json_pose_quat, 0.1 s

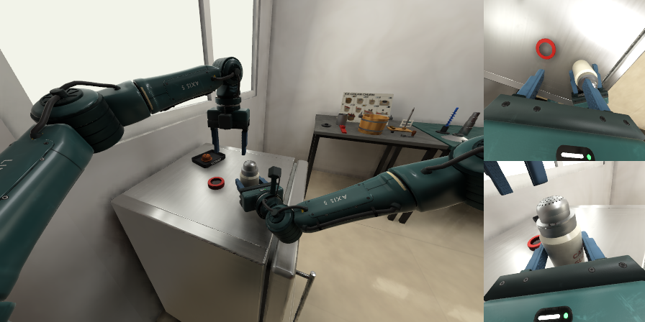R 545 77 904, 86 49 -14, 50 -87 0, 60. L 557 138 1004, 0 0 -100, 0 -100 0, 74. Base. Camera 119 17 1208, 87 17 -47, 19 -98 0
{"right": {"position": [0.545, 0.077, 0.904], "rotation": [0.169, -0.730, -0.194, -0.633], "gripper": 0.060}, "left": {"position": [0.557, 0.138, 1.004], "rotation": [0.001, 1.000, -0.002, -0.001], "gripper": 0.074}, "base": [0.000, 0.000, 0.000]}

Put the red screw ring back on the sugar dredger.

{"right": {"position": [0.545, 0.077, 0.905], "rotation": [0.169, -0.730, -0.194, -0.634], "gripper": 0.050}, "left": {"position": [0.565, 0.168, 0.992], "rotation": [-0.001, 1.000, -0.002, 0.000]}}
